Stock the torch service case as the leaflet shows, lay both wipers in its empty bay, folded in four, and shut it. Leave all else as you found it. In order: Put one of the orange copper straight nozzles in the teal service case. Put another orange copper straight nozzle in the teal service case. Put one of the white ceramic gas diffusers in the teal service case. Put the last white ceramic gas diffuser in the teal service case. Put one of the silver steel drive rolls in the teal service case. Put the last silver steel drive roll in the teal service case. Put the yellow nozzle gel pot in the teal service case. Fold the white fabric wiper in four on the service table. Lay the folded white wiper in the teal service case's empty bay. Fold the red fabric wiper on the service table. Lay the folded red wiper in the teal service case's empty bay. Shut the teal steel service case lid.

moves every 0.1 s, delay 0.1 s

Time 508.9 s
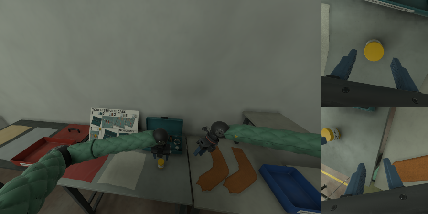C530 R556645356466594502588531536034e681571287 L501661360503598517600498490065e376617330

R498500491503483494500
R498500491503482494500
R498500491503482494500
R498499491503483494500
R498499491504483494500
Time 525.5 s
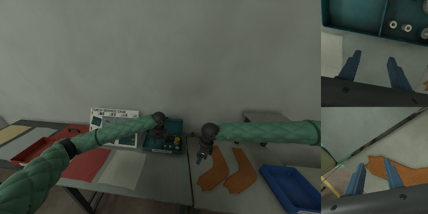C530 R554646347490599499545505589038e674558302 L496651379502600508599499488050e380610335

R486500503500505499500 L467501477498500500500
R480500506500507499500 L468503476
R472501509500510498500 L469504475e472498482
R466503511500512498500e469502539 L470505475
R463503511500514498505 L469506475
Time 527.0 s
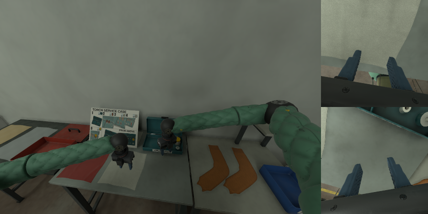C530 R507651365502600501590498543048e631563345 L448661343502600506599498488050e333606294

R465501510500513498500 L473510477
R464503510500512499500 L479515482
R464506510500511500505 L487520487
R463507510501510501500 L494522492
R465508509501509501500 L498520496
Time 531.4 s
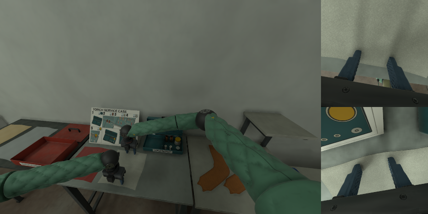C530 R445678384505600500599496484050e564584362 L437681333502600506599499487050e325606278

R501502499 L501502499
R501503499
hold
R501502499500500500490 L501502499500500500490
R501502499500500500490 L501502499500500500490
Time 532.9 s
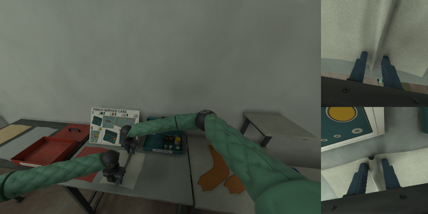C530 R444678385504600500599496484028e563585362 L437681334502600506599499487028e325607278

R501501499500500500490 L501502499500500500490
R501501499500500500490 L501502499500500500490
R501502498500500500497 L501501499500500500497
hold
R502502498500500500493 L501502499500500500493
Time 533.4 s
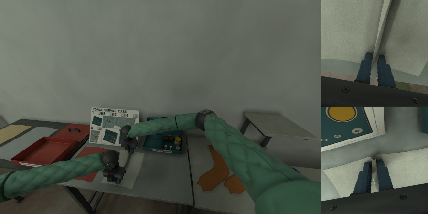C530 R444678385504600500599496484013e563585363 L437681334502600506599499487013e325607278

R502502499500500500493 L501501499500500500493
hold
hold
L500502499
hold
hold
hold
L501501499
hold
L501502499
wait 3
L501501499
hold
hold
L501502499
R501501499
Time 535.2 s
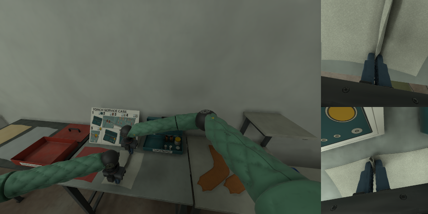C530 R444678385504600500599496484007e564585363 L437681334502600505599499487004e325607278

hold
R501502499 L501501499
hold
hold
L501502499
hold
hold
hold
L501501499
hold
hold
L501502499
hold
hold
hold
L501501499
hold
hold
L501502499
hold
hold
hold
L501501499
hold
hold
L501502499
hold
hold
hold
L501501499
hold
hold
L501502499
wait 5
R502501499 L501501499
hold
R501500499 L501500499
R501497499 L501497500
R501494499 L501495500
R502491499 L501491500501499500495
R502488499 L501489499
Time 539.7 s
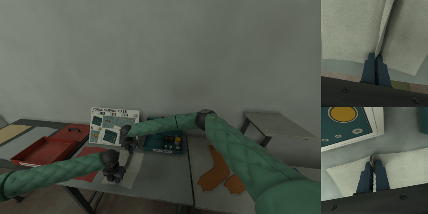C530 R445677385504600500599496484007e564584362 L437680334502600505599499487003e325607277

R502486499 L501487498
R501485499 L501485498
R500484498 L500484499
R499483498 L500483500
R500483498499500500500 L500483500
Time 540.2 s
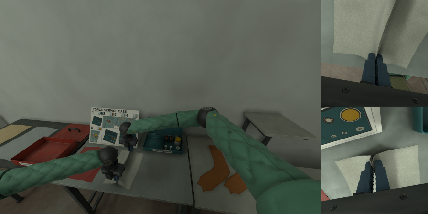C530 R445671385504600500599496484007e565581363 L437674334502600506599498488002e324604278

R501482498 L501482499
R502482499 L501483499
R502483499 L501483499
R501484499 L501484498
R500483499 L501484499
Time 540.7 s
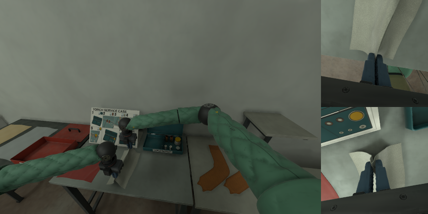C530 R445662384504600499599496484007e566576364 L437665334502600506599498488002e323601278

R500483499 L502484499500499501500
R501485499 L502484499
R501487499 L501486500
R501488500 L501488500
R501491500 L501490499
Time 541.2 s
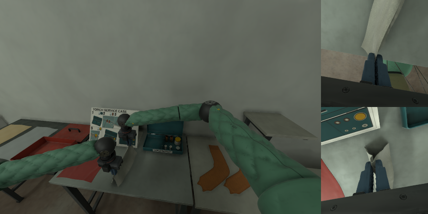C530 R444654384504600499599496484007e567572364 L437657334501600506599499489002e323599279

R502493499 L501492499
R502494499 L501494499
R501495499 L502496499
hold
hold
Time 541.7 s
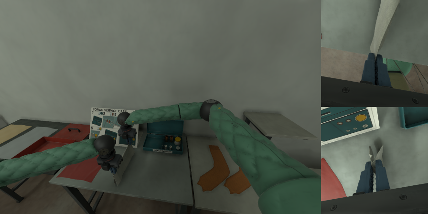C530 R445652385504600499599496484007e567571364 L437654334501600506599499489002e323598280

hold
hold
hold
hold
hold
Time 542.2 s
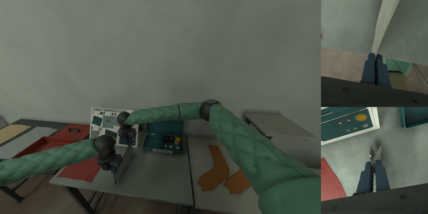C530 R445652384504600499599496484007e567571364 L437654334501600506599499489002e323598280

hold
hold
hold
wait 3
R502499499
R504499499500500501500 L502499498
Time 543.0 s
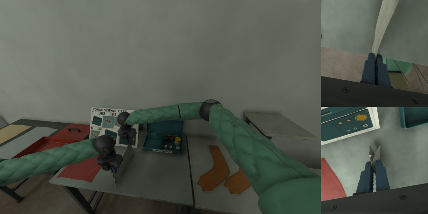C530 R445652384504600499599496484007e567571364 L437654334501600506599499489002e323598280

R505500498500499502500 L504500498500500502500
R505500498501499503500 L506501498501500503500
R507501498501500504500 L508501498501500504500e507504513
R510502498501500505500 L509501497501501504500
R511504498501500505500 L511502498501501505500
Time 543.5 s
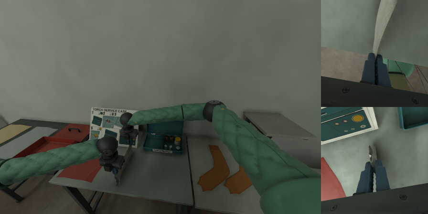C530 R447653384500600500599500484007e572572364 L439655333498600507599503489002e325599283

R511504497501500506500 L512503498501500506500
R512504497501500506500 L512505497501500506500
R512504497501500505500 L512506497501500505500
R511505497501500505500 L511506496501500505500
R510506497501500504500 L509506497501500505500
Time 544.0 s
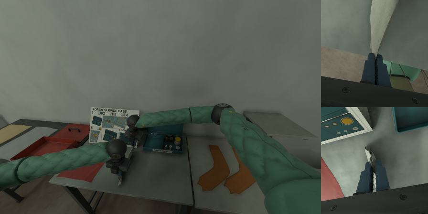C530 R452655383490599502598510485007e582575362 L444658332488599509598513488002e332604292

R510506498500500504500 L509506497501500504500
R509506497500500504500 L509507497500500504500
R509506498501500505500 L510507497500500504500e513504514
R510506498501500504500 L511507497501500505500e513500517
R511507498501500504500 L511507497501500505500e513498518
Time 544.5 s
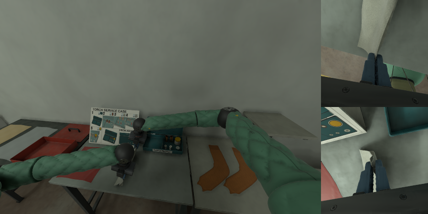C530 R457660382482598503597518485007e591580360 L448663331481598510597521488002e338609298

R510507498501500504500 L511507497501500504500e513499518
R510506498501500505500 L511506498501500504500e513498518
R510506497501500505500 L510506497501500504500e514498518
R510506496501500504500 L510505497501500504500e514497518
R510507497500500504500 L510507497500500504500e515498518
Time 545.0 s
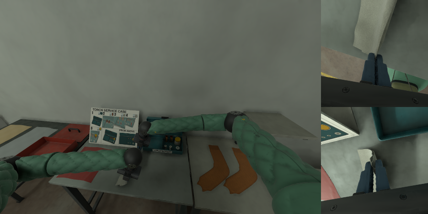C530 R462664381474597505595526485007e599584357 L453667330473596511595528488002e345608308

R510506498500500504500 L511506498500500504500e516497518
R510506497501500504500 L511506497501500504500e516497518
R510506497501500504500 L510505497501500505500e517496518
R509507497501500505490 L510505497501500505500e517496518
R510506498501500505500 L511506498501500504500e518495518
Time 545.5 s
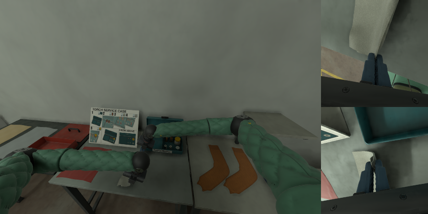C530 R466668380468594506593533485006e606588353 L458670329466593512593536489002e353607317

R512507497501500504500 L510507498501500504500e518496517
R511505497501500504500 L510506498500500504500e518496517
R511506497501500504500 L510506497500500504500e519496517
R510506497500500504500 L511506497501500504500e520496517
R510505497500500504500 L511506497501500504500e520495516
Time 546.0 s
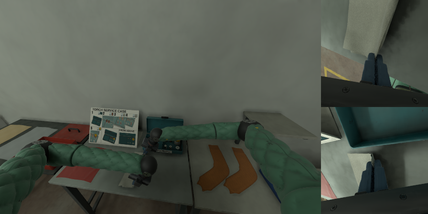C530 R471672379460592507591540486003e614592349 L462674329459590514590543489002e362604326

R509505497501500504500 L510505497500500504500e520495516
R509504497501500504500 L509504498500500503500e518493515
R508502497 L508502499501500502500e515492513
R505500497500500502500 L507501499501500502500e514491512
R503501498 L504501499e511490510
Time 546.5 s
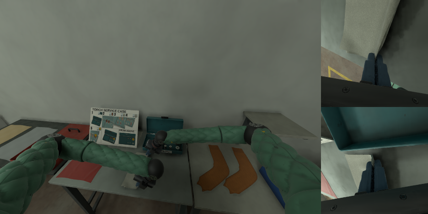C530 R476674378455589508588546486003e621595344 L467677328454587515587548490002e371601333

R503500499 L502500499e507489508
hold
hold
hold
hold
L500499499500500501500
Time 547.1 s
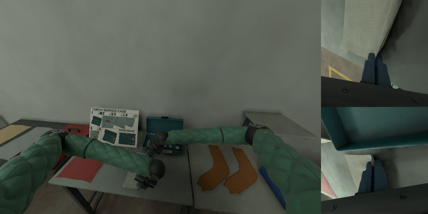C530 R477674378454589507588546486003e622595343 L468677328453587515587548490002e374597337

R499499499 L499499498
hold
R499499498
hold
hold
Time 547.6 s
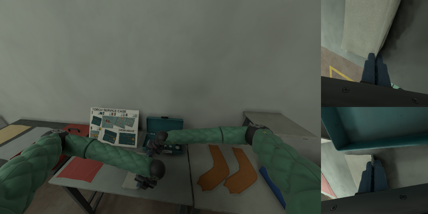C530 R476675378454589508588546486003e622596344 L467677328453587515587549490002e374597337

hold
hold
R500499499501500500514 L500499499500500500515
R500499499501500500509 L500499499500500500509
hold
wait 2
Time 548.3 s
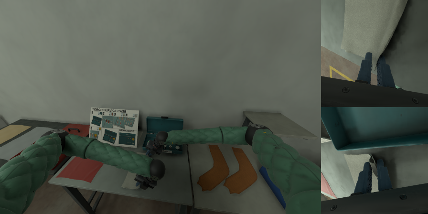C530 R476675378454589508588546487012e622596344 L467677328453587514587549490011e374597337

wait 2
R500498499500500500505 L500498499e500494502
R500497499500500500503 L500497499500500500503e502489504
R501496499 L501496499e504486506
R502496499500500500504 L502496498500500500505e505486508
R504494499 L504495498e507486509
R505493498500500500503 L506493497e509485509
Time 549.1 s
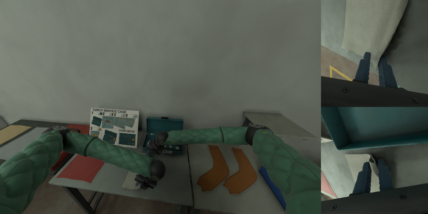C530 R477674378454589508588546486015e622596343 L468677328453587514587549490016e376593339

R505492498 L506492497e509485509
R506493498 L506493498500500500503e509485509
R506494498 L506493498e509485509
R505492498500500500503 L505492498e509484508
R505494497 L505493498e509485507
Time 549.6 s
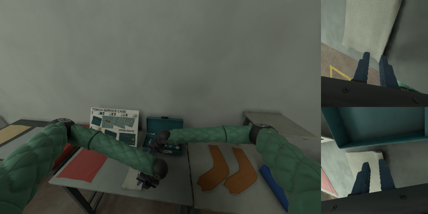C530 R480671378454589508588546486018e625593342 L471674327453587515586549490019e382585344

R506493498 L505493497e509485507
R505493499 L505494498
R504494498 L504495498500500500505
R502495498 L503495499
R501497498500500500505 L501497499500500499503
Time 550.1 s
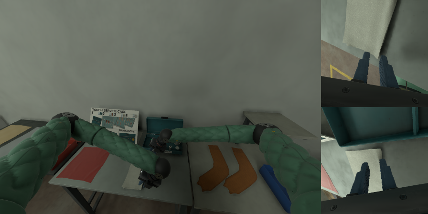C530 R482669377454589508587546486021e628592341 L473671326452587515586549490019e386580347

R500497498 L500496499e498496500
R500496498500501499503 L499494499500500498500
R500493499499502497500 L498489499499500495503
R500491499499502496500 L496484500499499492507
R499487499499503494500 L492478501498499489500
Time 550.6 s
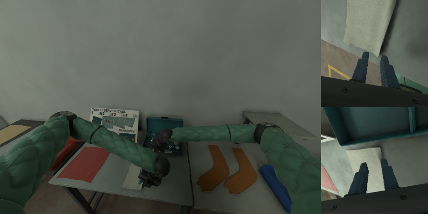C530 R483667377455589508588546485025e628590341 L474669326455588514588547489022e383577346

R500484499499504492504 L487476501498500487508
R500481499498505491500 L479479502498500488500
R501481498498505491506 L473487502499500492500e454487472
R502481498498505491500e485482512 L468494503499500495500
R502483497498505491503 L465498504499499496504
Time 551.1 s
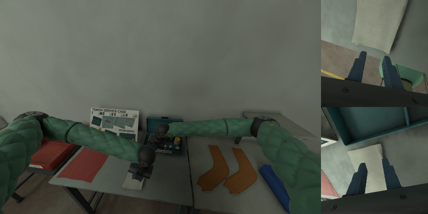C530 R484659377469595508592532477030e624583346 L466659328473596511595528489031e362570335

R500487497497507492500 L463499506499499496500
R497492496497510494504 L463499505500500497500
R495495495497512495500 L464499504500500497500e463493463
R493496494498514495503 L465499502500499496504
R493497494498514496500 L466498503499499496500
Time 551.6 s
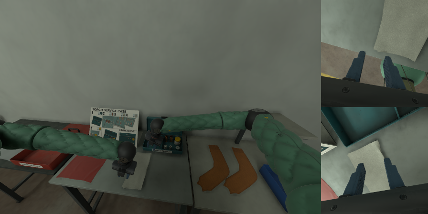C530 R483654376482598507590519462037e618577351 L447659331480598510597521489035e340567316

R492499494497513496503 L466498504499500497500
R493498495497514496500 L466497506500500497500e473494462
R493497494498514496504 L467497505500500497503
R493497493498514496500 L467497504499499497500
R492497492497514496503 L466498504500499496500
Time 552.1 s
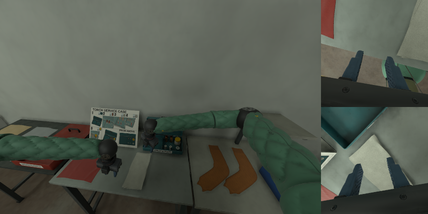C530 R480653373492599506579510439046e609577354 L429658333487599508598514489042e323564294

R492498492497513496500 L465500504500500496500
R493498493497513497500 L464501503500500496504e484496463
R493499493498514498500e483504505 L465500503499499497500
R494501492498515498500 L465499504499499497500
R494501491499515499500 L465497504500500496500
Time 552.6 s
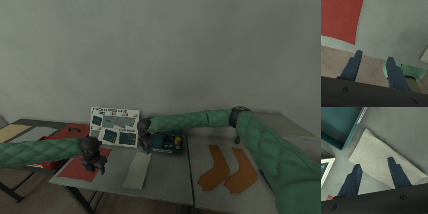C530 R476652370498600502563503423049e602577357 L413658336494600507599507490046e313561272

R493503490499514500500 L466498503500500496504
R493503489499514500500 L465498504500499497500
R493504489499515500500 L465500505499499497500
R493504490499515500500 L465504505
R492504490499514500500 L465507505500500499500
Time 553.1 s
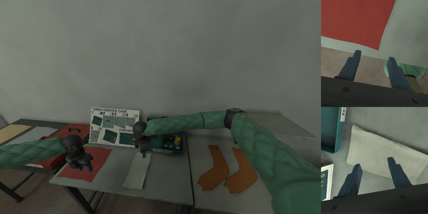C530 R472655365500600500537500407049e597581359 L392658339501600506600499491050e308561253

R493504490500514500500 L466509504
R494504490500514500500 L468510504
R493504490499515500500 L473509503
R493503490499515500500 L478507502
R493502490499514500500 L484504502
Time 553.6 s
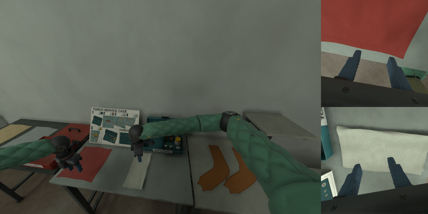C530 R468657361500600498514498401049e593585359 L376663342502600506600498491050e306562244

R494502491499513500500 L491502501
R494503492499512499500 L496500500
R495502493500510499500
R496501495500507500500
R498500496500504501500
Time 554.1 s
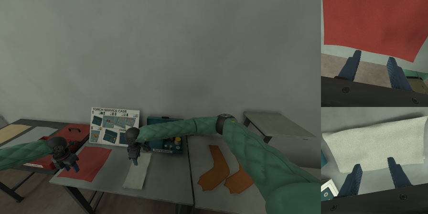C530 R464659356501600497488497401049e588590359 L369666343502600506600498491050e306562242

R500499498500502500500
R501499498500501500500
hold
R501499499
hold
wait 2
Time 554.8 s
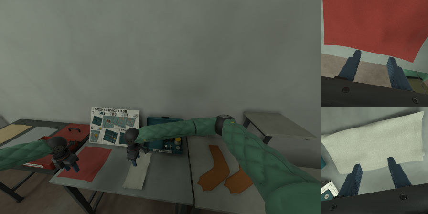C530 R463660355500600496484496401049e588590359 L370666343502600506600498491050e306562242

R502498499 L502497499
hold
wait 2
R501501499
R501503499
R502504499
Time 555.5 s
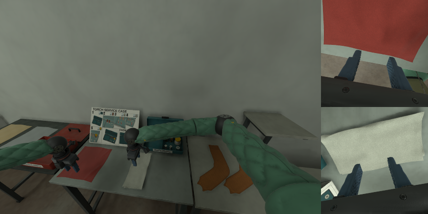C530 R463660356500600496484496401049e588590359 L370665343502600506600498491050e306562242

R502505498
R503508498
R503511498
R503513499
R502513499
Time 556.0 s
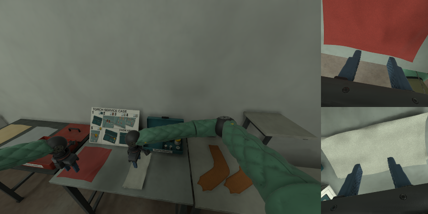C530 R464664355500600496484496401049e589593358 L370665343502600506600498491050e306562242

R502513498
R502513498
R502513498
R503511498
R503509498500499501500
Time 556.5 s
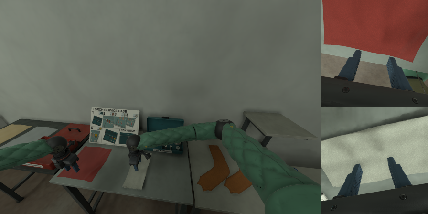C530 R465672355500600496484496401049e589597357 L370665343502600506600498491050e306562242

R502508499
R501505499500500500500
R501502499
R501500499
hold
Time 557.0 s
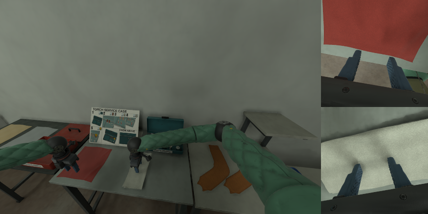C530 R465676355500600496485496401049e589599356 L370665343502600506600498491050e306562242

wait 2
R501499499
R501501499
R501502499
R501502499
R501501499500500500488
